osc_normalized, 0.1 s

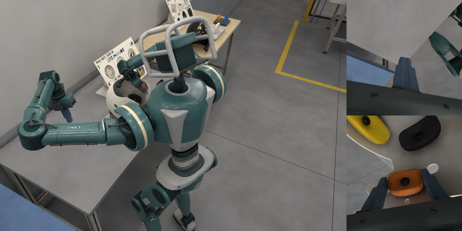R 490 -149 217, 2 -48 -88, 100 4 0, 61. L 390 323 320, -25 -6 -97, -68 -70 22, 0. Base. Camera -532 583 1151, 52 -52 -68, -68 -73 4

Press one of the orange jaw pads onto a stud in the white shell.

[0.000, 0.000, 0.000, 0.000, 0.000, 0.000, -0.09, 0.000, 0.000, 0.000, 0.000, 0.000, 0.000, 1.00, 0.000, 0.000, 0.000]
